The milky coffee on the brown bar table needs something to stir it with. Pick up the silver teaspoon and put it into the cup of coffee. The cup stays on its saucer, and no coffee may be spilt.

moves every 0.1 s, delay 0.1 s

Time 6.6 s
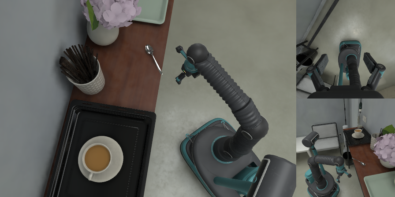C575 R543768350500600500581500558096e606748287

hold
R500498500
R500492500e500492500
R500484500e500483500
R500476500e500478500
R500472500e498478502
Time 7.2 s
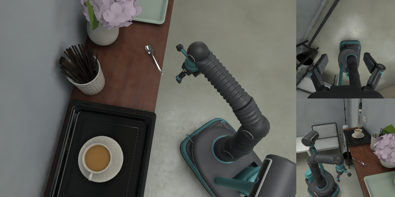C575 R543762350500600500581500558096e606743288

R500475500e499478501
R500478500e500478500
R500479500e500478500
R500478500e500478500
R500478500e500478500
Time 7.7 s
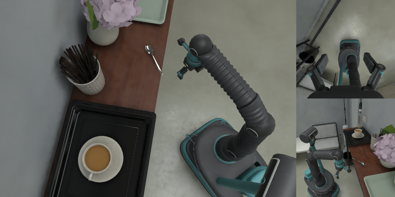C575 R543749350500600500581500558096e605731288

R501480500e501478499
R501486500e503479497
R500493500e502487498
hold
hold
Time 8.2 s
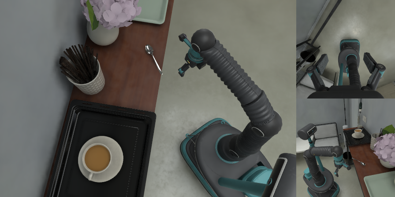C575 R543743350500600500581500558096e606723287

hold
R500500500
hold
R500499500500500500460
R500496499501500501460
R500492497502501501460
R501487495503501502500
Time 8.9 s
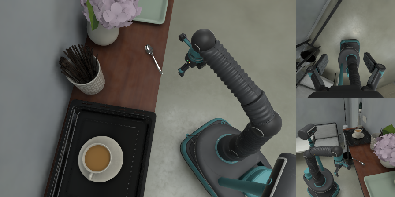C575 R543741349499600501582500558095e606723287

R499482493504501502500
R498478491505501503460
R497475489506502503469
R498473488507502504500
R496471487507502505500
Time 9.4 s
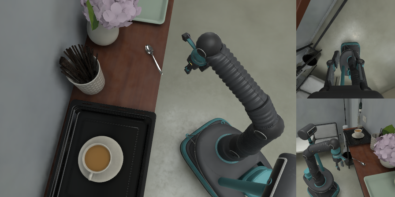C575 R542730344494599511583499555036e608723284

R495470486508502505500
R492470485509502505500
R492470485509502505500
R490471485509503505500
R488473485509503505500
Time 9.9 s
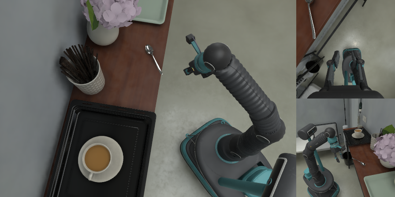C575 R538714336486595527586498551036e607723282

R486475485509502506500
R485477486509502506500
R484479486509502505500
R483481487509502505500
R484483488508502505500
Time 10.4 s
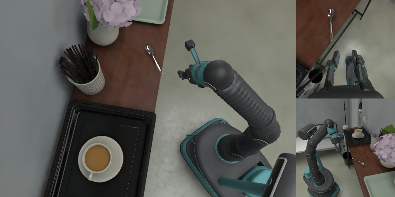C575 R530702329479588543588498547036e603723281

R485485489508502505500
R484488490507502504500
R486490491506502504500
R486493493506502504500
R489494495505501503500
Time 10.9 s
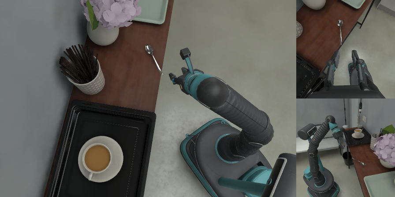C575 R523696323474580555590499544036e598724279

R491496496503501502500
R494497498502501501500
R497498499502500501500
hold
hold
